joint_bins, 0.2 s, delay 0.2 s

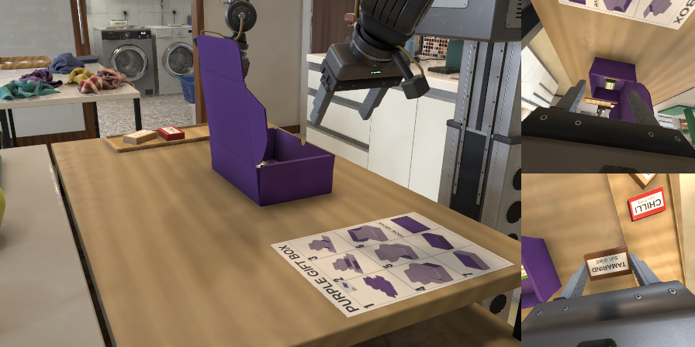R joints 96 35 -115 110 -64 -17 -18, 535 -247 105, 26 0 -97, 2 -100 0, 73. L joints 96 54 -106 101 -52 25 52, 516 259 181, -2 -57 -82, 100 -3 -1, 77. Torso joints 833. Base. Camera 939 903 351, -38 -86 -33, -91 41 0

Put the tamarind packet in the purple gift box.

127 105 133 122 122 131 145 160 128 128 128 128 128 128 128 178 129 128 128 128
